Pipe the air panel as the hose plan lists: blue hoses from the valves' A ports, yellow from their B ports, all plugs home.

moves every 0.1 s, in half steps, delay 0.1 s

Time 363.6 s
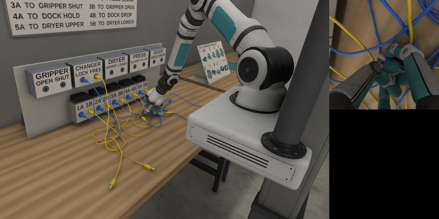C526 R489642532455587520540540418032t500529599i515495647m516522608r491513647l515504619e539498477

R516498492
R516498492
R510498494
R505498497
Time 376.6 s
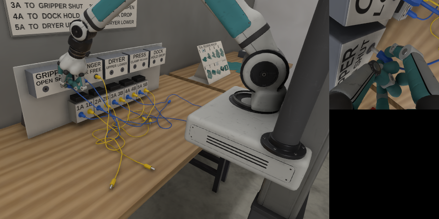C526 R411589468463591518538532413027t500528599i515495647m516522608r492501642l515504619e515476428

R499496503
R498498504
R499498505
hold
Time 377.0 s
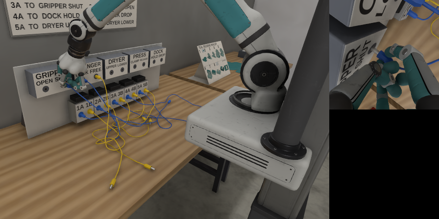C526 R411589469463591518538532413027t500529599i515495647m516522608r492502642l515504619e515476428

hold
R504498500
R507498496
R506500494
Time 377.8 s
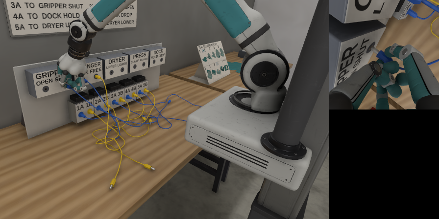C526 R411589468463591518538532413027t500529599i515495647m516522608r492501642l515504619e515476428

R498498504
hold
hold
hold
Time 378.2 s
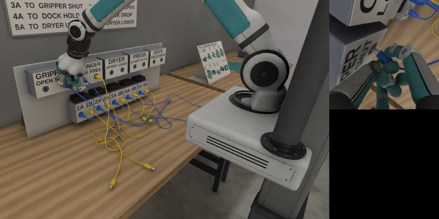C526 R410589468463591518538532413027t500528599i515495647m516522608r492501642l515504619e514477428

Ri491504496r509498498
Ri481507488r515489486
hold
hold
Rr514492489
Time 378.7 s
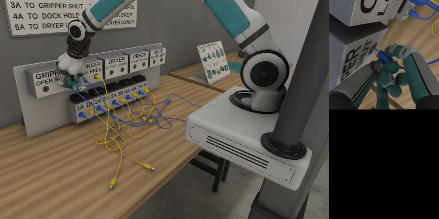C526 R410589468463591518538532413026t500529599i515494648m516522608r493499640l515504619e514477428

Rr514493490
Rr514494491
hold
hold
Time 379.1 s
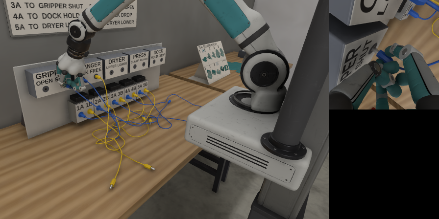C526 R410589468463591518538532413026t500529599i515495647m516522608r493499640l515504619e514477428

R501498502500510500500
R499496503500520500500
R492494510500524500500
R485494514500524500500
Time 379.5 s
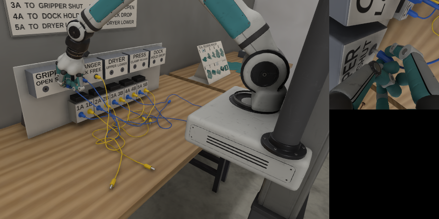C526 R409589469465591521530532410026t500529599i516495648m516522608r493500640l515504619e513478428

R488496512
hold
R500498507501502502500
Rl502501496
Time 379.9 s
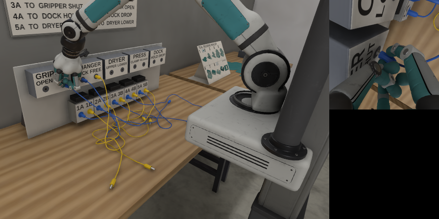C526 R408589470467591524522532408025t500529598i517496648m516522608r495503641l515505619e512479428

R502498503l502501494
R507500500l503500493
Rl503500493
Ri480508487l501500498
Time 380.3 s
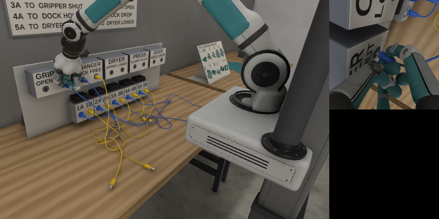C526 R408589470466591524521532408026t500529598i516494648m516522608r494502641l515505616e512479427

hold
hold
Ri499500500r494508501l501501500
hold
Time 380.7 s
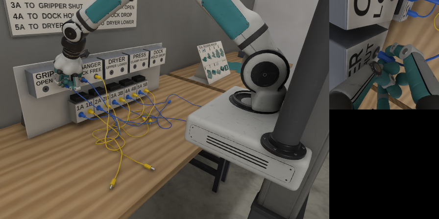C526 R408589470466591524521532408026t500529598i517494648m516522608r494503641l515505617e512479427

Rr494508500
Rr494509500
Rr493510503
Ri499500499r495507503
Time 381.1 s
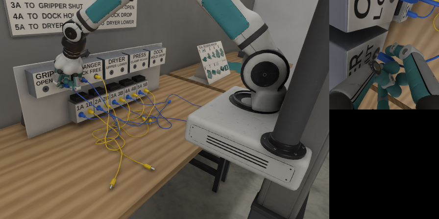C526 R408589470467591524521532408034t500529599i516494648m516522608r486513641l515505618e512479427

Rr498503503
Ri499500498
hold
hold
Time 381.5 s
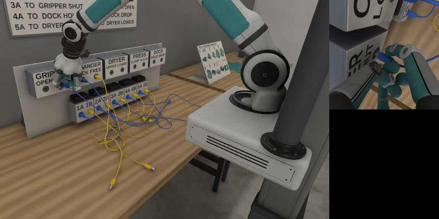C526 R408589470467591524521532408037t500529599i516494647m516522608r484517644l515505619e512479427

Ri501500499r504500503
Ri503499499
Ri504499500
Ri503499501r502499500
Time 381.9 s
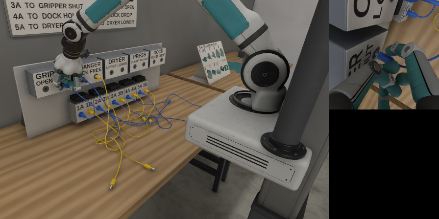C526 R408589470467591524521532408035t500529599i520493646m516522608r487517647l515505619e512479427

Ri500500501
hold
Ri499501500
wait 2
R515500493505498504500
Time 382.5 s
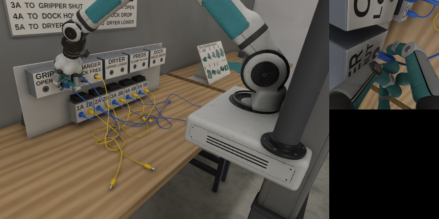C526 R408589470467591524521532408035t500529599i519493647m516522608r488516647l515505619e512479427

R528500488510498508500
R531498486510498508500
R527498486508498509500
R515500491
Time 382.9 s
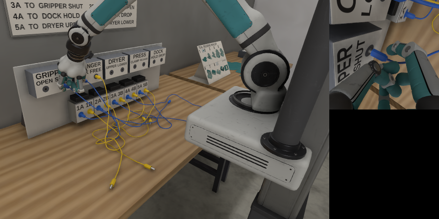C526 R413590467462588529521539410035t500528599i520494647m516522608r488516647l515505619e517474425

hold
hold
hold
Ri491503500r506492500
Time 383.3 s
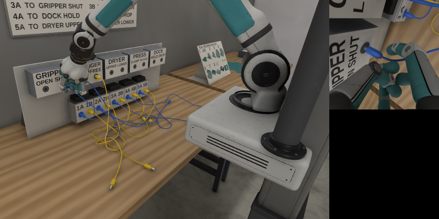C526 R414590467460587530520540411035t500529599i520494647m516522608r488516647l515505619e517473424

Ri486505495r509489496
Ri484505493r509488494
Ri484505491r510487491
hold
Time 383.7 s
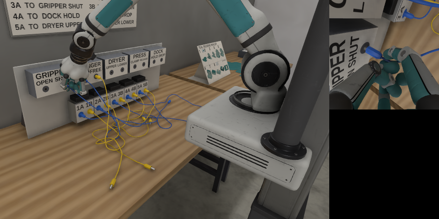C526 R414590467460587530520540411027t500529599i508497644m516522608r495507644l515505619e517473424

Rr507491494
hold
hold
hold
R497498507
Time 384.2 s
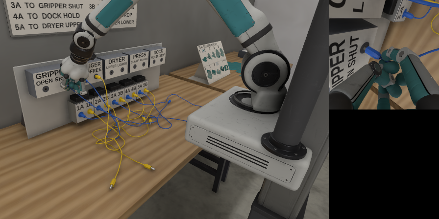C526 R414590467460587530520540411027t500529599i507496644m516522608r494506644l515505619e517473424

R489496513
R486496515
R483494515r507489492
R480494514i481503488r508483488
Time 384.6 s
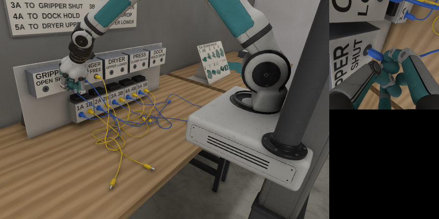C526 R412590468461587530521540411028t500528599i510500645m516522608r497510645l515505619e515475425

R479492515i479500486
R480492517
R484494516
R488494514
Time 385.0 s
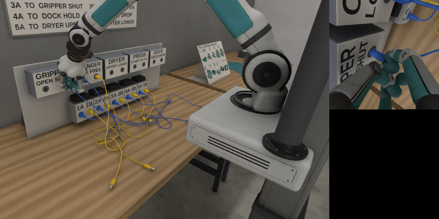C526 R411589469461587529521540411029t500529599i511501645m516522608r498511645l515505619e514476426

R488496514
hold
R490498511
R496500505
R504500500
R508500498
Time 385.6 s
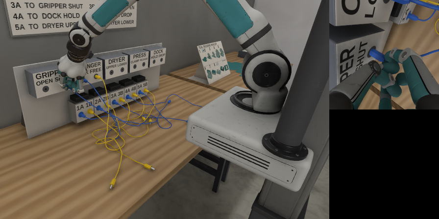C526 R411590469461587530521540411028t500528599i509499644m516522608r497509644l515505619e515475426

R510498497
R506498499
hold
hold
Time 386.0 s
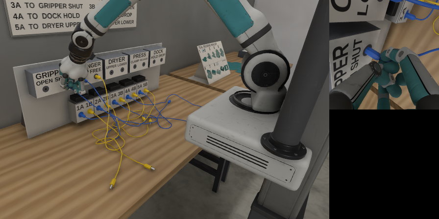C526 R413590468460587530520540411027t500529599i506495643m516522608r494505644l515505619e516474425

hold
Ri510500503r497509503
hold
hold
hold
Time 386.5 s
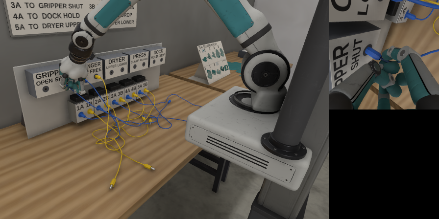C526 R412590468460587530520540411031t500528599i514495646m516522608r492512646l515505619e516474425

hold
hold
hold
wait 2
R522492487
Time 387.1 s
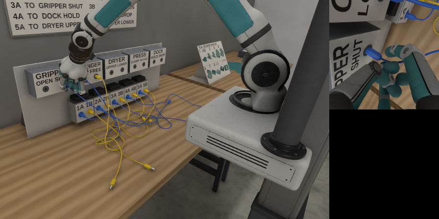C526 R413590468460587530520540411032t500529599i516495646m516522608r491513647l515505619e516474425

R544488469
R565482454498496501500
R579482450496494500500
R591490461493494500500
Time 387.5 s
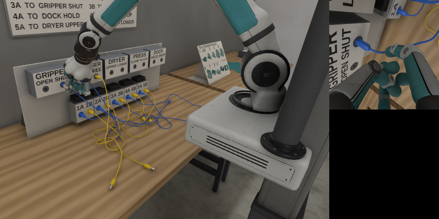C526 R423588460459587528522540411032t500528599i516495646m516522608r491513647l515505619e526466421

R599504482490496499500
R595524518489502502500
R584538547491508501500
R578544560494512501500
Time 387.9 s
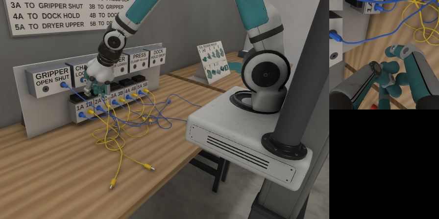C526 R443591459458588523522534408032t500529599i516495646m516522608r491513647l515505619e535461422

R575544562495514503500
R575544562498514504500
R576544564499516503500
R575542567501516502500
